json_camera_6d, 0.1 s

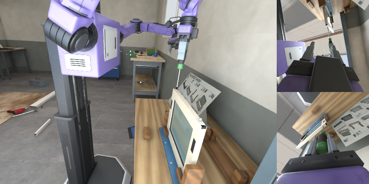R 194 -158 601, -6 93 36, 49 -28 83, 30. L 224 -257 840, -26 77 -58, 85 -10 -51, 55. Base. Camera 496, 5 -93 -37
{"right": {"position": [0.194, -0.158, 0.601], "rotation": [-0.869, -0.228, 0.438, 0.490, -0.282, 0.825], "gripper": 0.030}, "left": {"position": [0.224, -0.257, 0.840], "rotation": [0.456, 0.626, 0.632, 0.852, -0.101, -0.514], "gripper": 0.055}, "base": [0.000, 0.000, 0.000]}

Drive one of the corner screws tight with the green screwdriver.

{"right": {"position": [0.195, -0.166, 0.597], "rotation": [-0.985, -0.113, 0.132, 0.163, -0.341, 0.926], "gripper": 0.000}, "left": {"position": [0.224, -0.257, 0.840], "rotation": [0.456, 0.626, 0.632, 0.852, -0.101, -0.514], "gripper": 0.055}, "base": [0.000, 0.000, 0.000]}
